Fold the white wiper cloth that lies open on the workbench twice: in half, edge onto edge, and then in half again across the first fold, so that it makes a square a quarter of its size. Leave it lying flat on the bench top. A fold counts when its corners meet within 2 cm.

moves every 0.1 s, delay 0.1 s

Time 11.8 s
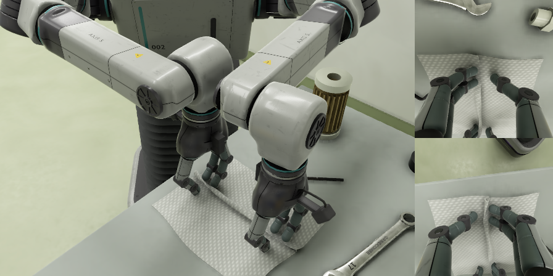C541 R499643386502600501575498567016t500481645i512515647m488515647e422585443 L526643357501600501425501434018t500519645i512483647m488484647e564584446

Rt500505500i500495500m500495500 Lt500495500i500505500m500506500
Ri500495500m500495500 Lt500495500i500505500m500506500
R500503502t500504500i500495500m500495500 Lt500495500i500506500m500506500
Rt500504500i500495500m500495500 Lt500495500i500506500m500506500
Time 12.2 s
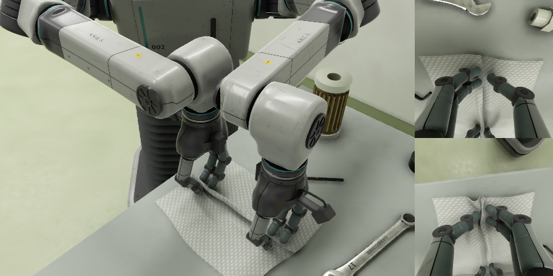C541 R499643386502600501575498567007t500486645i512510647m488510647e422585443 L526643357501600501425501434007t500513645i512488647m488490647e564584446

R500502502t500504500i500495500m500495500 Lt500495500i500506500m500506500
R499502501t500504500i500495500m500495500 Lt500495500i500506500m500506500
Rt500504500i500495500m500495500 Lt500495500i500506500m500505500
Ri500495500m500495500 Lt500494499i500506499m500504499
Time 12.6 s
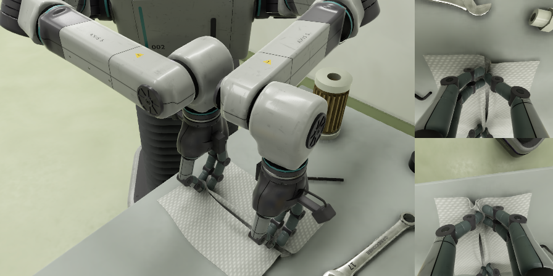C541 R499643387502600501575498567000t500490645i512505647m488505647e422585443 L526643357501600501425501434000t500509646i512494647m488496648e564584446

Rt500501500i500499500m500499500 Lt500493499
Rt500505498i500496498m500495498 Lt500496498m500505498
R499504501t500509497i500493497m500493497 L500499501t500493496i500506497m500507496
R499503501t500510496i500491496m500491496 L500498501t500489494i500509496m500510495
hold
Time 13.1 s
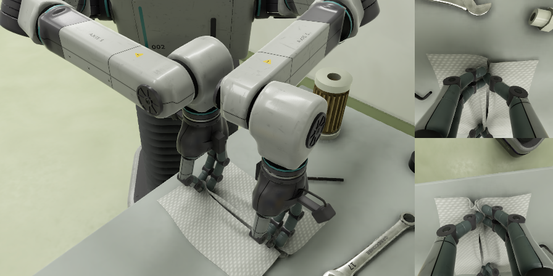C541 R499643387502600501575498567000t500490646i512504647m488504647e422585443 L526643357501600501425501434000t500507646i512497647m488497648e563584446

R499502501 L500498501
R499500501 L500497502
R499498501 L500495502
R499496502 L501493502
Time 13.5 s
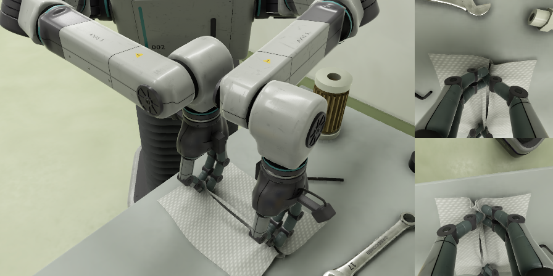C541 R499643386502600501575498567000t500490646i512504647m488503647e423585443 L526642356501600501425501434000t500506646i512500646m488499647e563584446

R499491502 L500490502
R499488502 L500488502
R499491502 L499491502
R499496502
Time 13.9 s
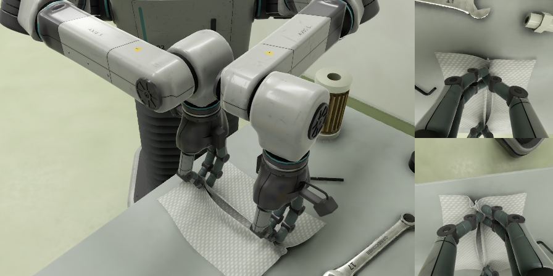C541 R499640386501600501575498567000t500490646i512504647m488503647e423584444 L526638357501600501425501434000t500506646i512500646m488500646e563583446

hold
hold
hold
hold
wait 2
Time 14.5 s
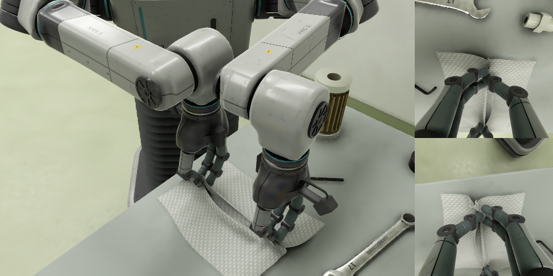C541 R499640387501600501575498567000t500490646i512504647m488503647e423584444 L526638356501600501425501434000t500506646i512500646m488500646e563583446

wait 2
R500500501 L500498502t500492496i500503498m500505498
L500497502500500499500t500503499i500492500m500493500
R499501502 Lt500517500i500477501m500483500
R499502502 L500497501t500523501i500471501m500469501
R499502501 L500496502t500523501i500476501m500474501
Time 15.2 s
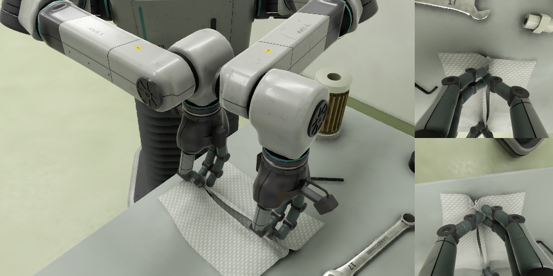C541 R499640387501600501575498567000t500490646i512504647m488503647e423584444 L526638356502600501425502434000t500509645i512494646m488495646e562582446

R499502501 L499496502i500486500
R499502501
R499502501
R500502501
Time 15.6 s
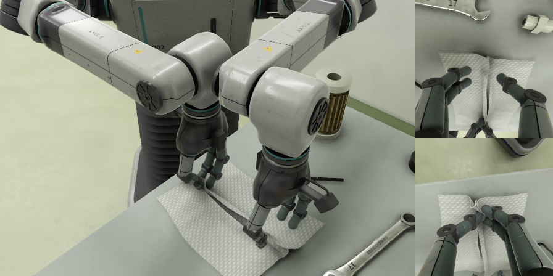C541 R499641387501600501575498567000t500490646i512504647m488503647e423584444 L526637356502600501425502434044t500531646i512470647m488470647e562582446

R500502501 L500499502
R500502501
R499502501 L500499502
L500500502
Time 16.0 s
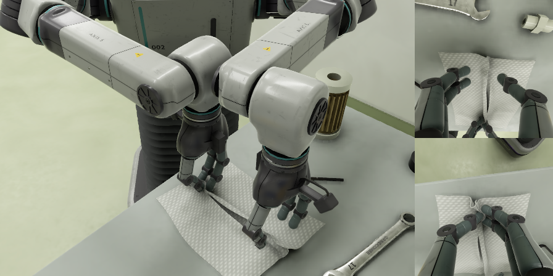C541 R499643386501600501575498567000t500490646i512504647m488503647e423585443 L526637356502600501425502434045t500532646i512469647m488469647e562582446

R499502502
R499503501 L500501502
L500501502
hold
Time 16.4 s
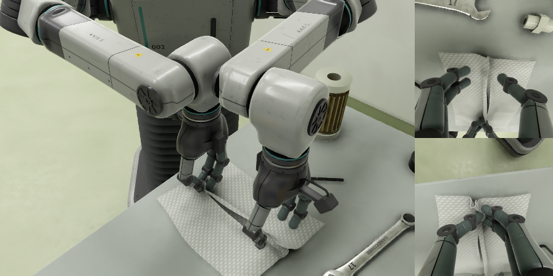C541 R499643386502600501575498567000t500491646i512504647m488503647e422585443 L526638356502600501425502434045t500532646i512469647m488469647e562583446

hold
hold
Rt500509496i500493497m500493497 L499504501t500502500i500498500m500498500
Rt500497499i500505500m500505500 L499509501t500508500i500492500m500492500
